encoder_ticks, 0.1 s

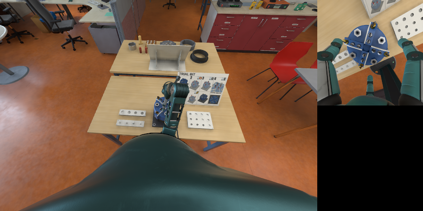R joints 22 21 124 27 -101 147, 498 -120 294, 20 -10 -98, -91 -39 -15, 146, tips 0 -81 153, 71 41 153, -71 41 152. Torso joints 747. Camera 99 -6 867, 52 -5 -85, -9 -100 0
2300,2283,3462,2353,904,3725,146,0,-81,153,71,41,153,-71,41,152,747

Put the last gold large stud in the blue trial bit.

2265,2296,3440,2319,917,3711,148,0,-86,153,73,42,152,-73,43,152,747
